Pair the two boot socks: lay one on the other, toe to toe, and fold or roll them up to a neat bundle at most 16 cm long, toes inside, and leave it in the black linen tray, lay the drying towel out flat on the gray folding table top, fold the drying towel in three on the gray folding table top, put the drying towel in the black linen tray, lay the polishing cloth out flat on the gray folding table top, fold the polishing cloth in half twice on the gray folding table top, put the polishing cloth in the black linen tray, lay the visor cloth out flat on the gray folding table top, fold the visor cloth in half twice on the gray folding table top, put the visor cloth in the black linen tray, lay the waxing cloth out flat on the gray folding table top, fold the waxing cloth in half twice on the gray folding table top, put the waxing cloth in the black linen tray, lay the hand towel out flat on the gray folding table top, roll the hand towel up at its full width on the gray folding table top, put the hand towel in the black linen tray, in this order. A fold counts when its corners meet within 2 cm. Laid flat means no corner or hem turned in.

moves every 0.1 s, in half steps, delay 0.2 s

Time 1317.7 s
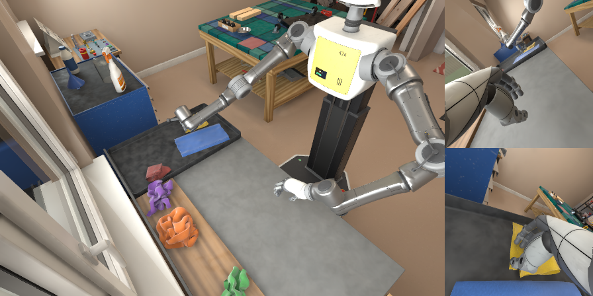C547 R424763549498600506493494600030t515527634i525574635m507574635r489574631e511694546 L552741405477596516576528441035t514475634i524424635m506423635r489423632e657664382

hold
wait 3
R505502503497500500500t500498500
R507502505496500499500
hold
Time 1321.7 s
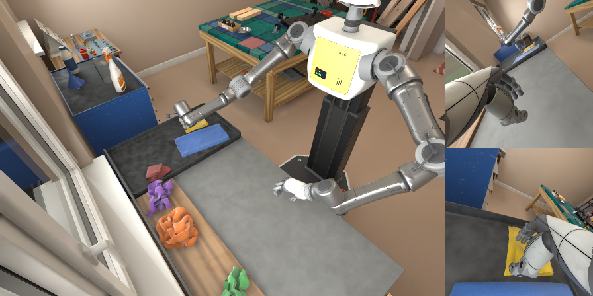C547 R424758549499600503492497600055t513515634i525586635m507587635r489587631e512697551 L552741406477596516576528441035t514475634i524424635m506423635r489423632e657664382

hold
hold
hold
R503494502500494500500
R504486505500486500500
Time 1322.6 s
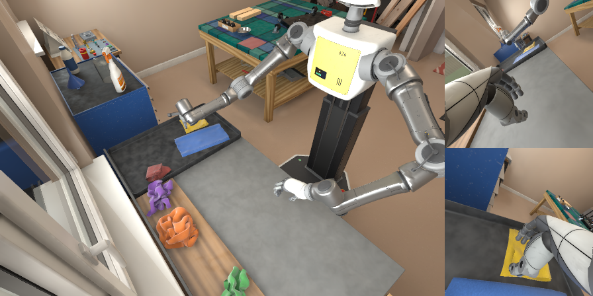C547 R424755550499600503480496598055t513515634i525586635m507587635r489587631e514701555 L552741406477596516576528441035t514475634i524424635m506423635r489423632e657664382

R509478509501468498500
R509480509500466497500
R509482511500466497500
R511484512501468498500
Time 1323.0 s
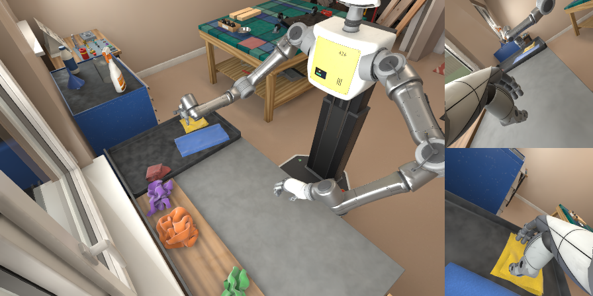C547 R426751551500600504457496590055t513515634i525586635m507587635r489587631e518707565 L552741406477596516576528441035t514475634i524424635m506423635r489423632e657664382

R512484511500468500500
R514484512500468500500
R515484510499468502500e516510553
R516486511499468502500
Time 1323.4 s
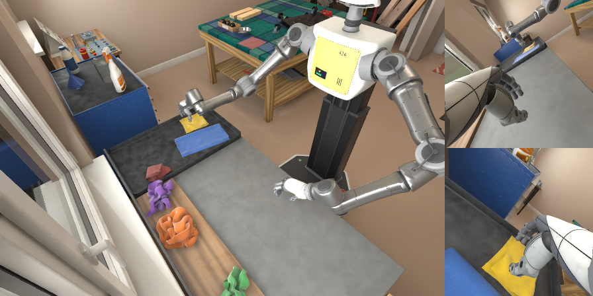C547 R428747553500600505436496577055t513515634i525586635m507587635r489587631e522712574 L552741406477596516576528441035t514475634i524424635m506423635r489423632e657664382

R520486514500468500500
R520486514500466500500
R521488515499466502500
R520488517499468502500
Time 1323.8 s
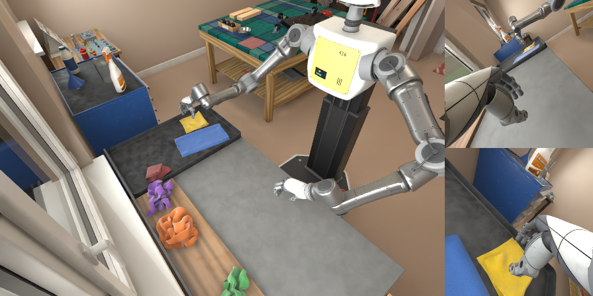C547 R431745556498600505419495559055t513515634i525586635m507587635r489587631e526714586 L552741406477596516576528441035t514475634i524424635m506423635r489423632e657665382

R523488516500468500500
R521490515502468501500
R523490516499468502500
R522490518499468502500
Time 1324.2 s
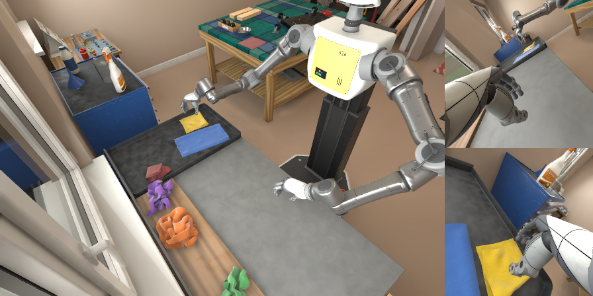C547 R436742559496600505408494538055t513515634i525586635m507587635r489587631e531715598 L552741406477596516576528441035t514475634i524424635m506423635r489423632e657665382

R522490518500466500500
R520488517500466500500
R521488515499468502500e517482556
R521490515499468502500
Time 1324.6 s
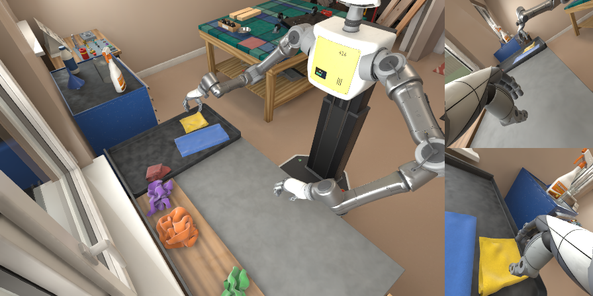C547 R440741562494600504401493514055t513515634i525586635m507587635r489587631e536714609 L552741406477596516576528441035t514475634i524424635m506423635r489423632e657665382

R523492516499468502500
R521490515499468502500
R521490515499468502500
R520492517499468502500
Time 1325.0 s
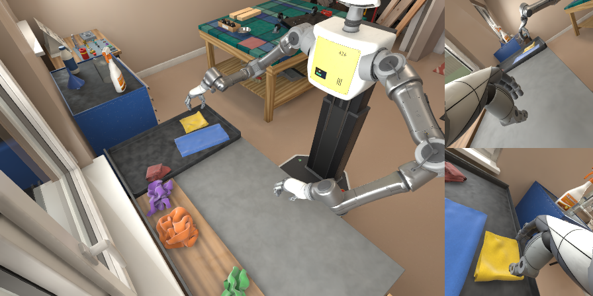C547 R444739565492600502401492490055t513515634i525586635m507587635r489587631e540710621 L552741406477596516576528441035t514475634i524424635m506423635r489423632e657665382

R520494517499466502500
R520492514497468500500
R518492513497474500500
R512494511499482502500
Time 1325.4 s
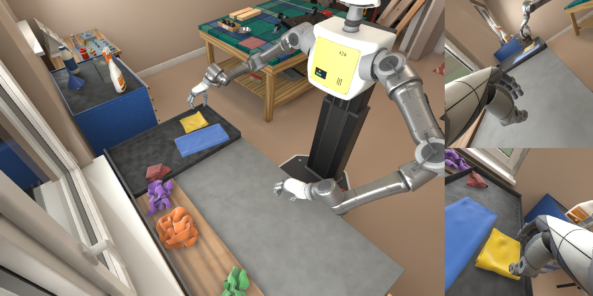C547 R448737568490599500406491466055t513515634i525586635m507587635r489587631e544704632 L552741406477596516576528441035t514475634i524424635m506423635r489423632e657665382

R507498507499490502500
R503498502
hold
hold
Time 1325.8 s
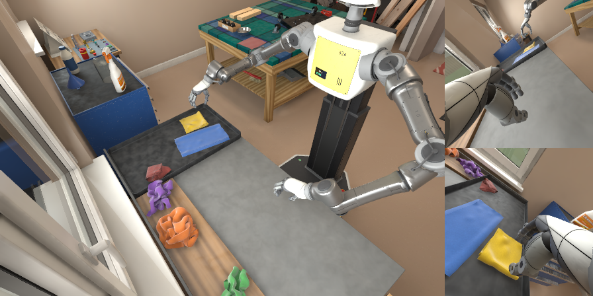C547 R450737570489599498411489456055t513515634i525586635m507587635r489587631e546700638 L552741406477596516576528441035t514475634i524424635m506423635r489423632e657665382

hold
R517504497502500494500t500502500i500499500m500498500r500498500
R529512493505500486500t501506500i500495500m500495500r500495500
R540524489508500479500t501509500i500492500m500492500r500491500
R544532487510500472500t502511501i500489500m500490500r500490500
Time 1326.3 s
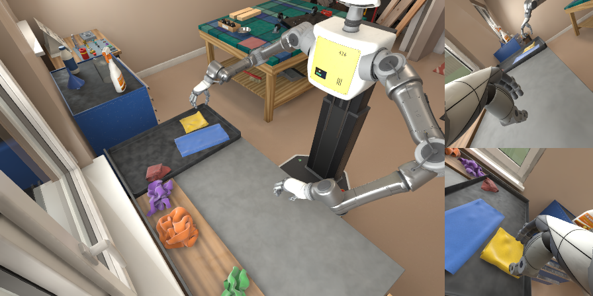C547 R452738570492600499411493456053t513516634i524586635m507586635r489586631e546699638 L552741406477596516576528441035t514475634i524424635m506423635r489423632e657665382

R538540485509498470500t502510501i500489500m500489500r500489500
R526544487509498470500t501509500i500489500m500489500r500489500
R514548490508498474500t500503500i500496500m500499500r500495500
R505548493508500479500t501509498i500495499m500497499r500495500
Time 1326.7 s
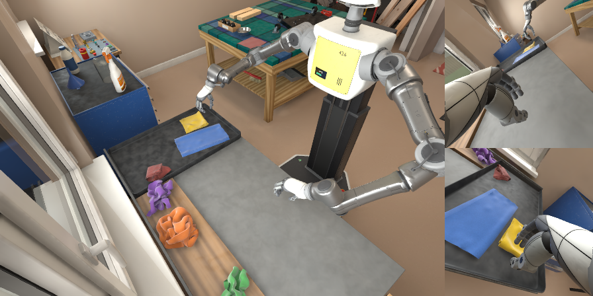C547 R461746567512599505412513455029t515528634i525573635m506574635r489574631e543698637 L552741406477596516576528441035t514475634i524424635m506423635r489423632e657665382

R499542494504500488500t500499500i500499500m500498500r500499500
R495532497501500496500t500502500i500497500m500495500r500497500
R498516499i500500501m500499500
Rt501514496i499493498m500497498
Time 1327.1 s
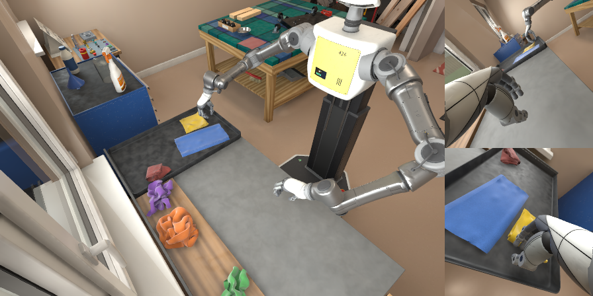C547 R462755566525596510414526456019t516533634i525568635m506569635r489568631e537699632 L552741406477596516576528441035t514475634i524424635m506423635r489423632e657665382

Rt500500501i500499500m500499500
R502498501t500502499i500498499
Rt500509497i500494498m500497499
Rt500499500i500502500m500501500
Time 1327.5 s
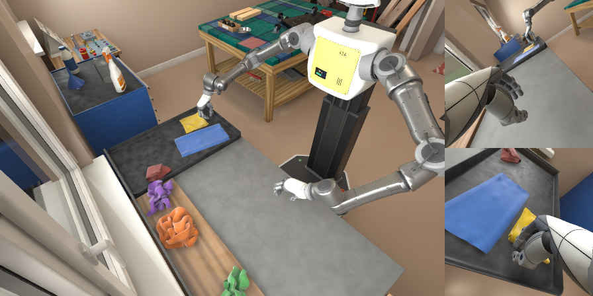C547 R462757566525596510414526456011t517538633i524564634m506567635r489567631e537700631 L552741406477596516576528441035t514475634i524424635m506423635r489423632e657665382

R500498500t500506499i500498500m500498500
Rt500510497i499496499m500497499
Rt501513496
Rt498490503i501505502m500501501
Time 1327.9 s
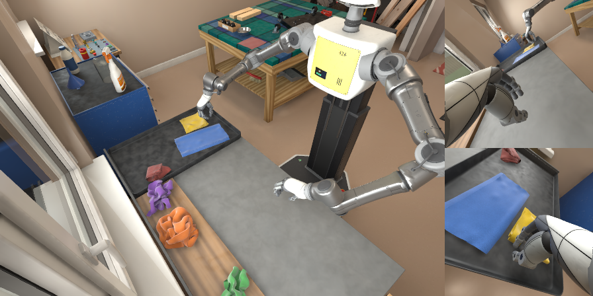C547 R462757566525596510414526456006t517542632i524563634m506566635r489567631e537700631 L552741406477596516576528441035t514475634i524424635m506423635r489423632e657665382

Ri501506502m500503502
hold
R501500498
Rt500499500
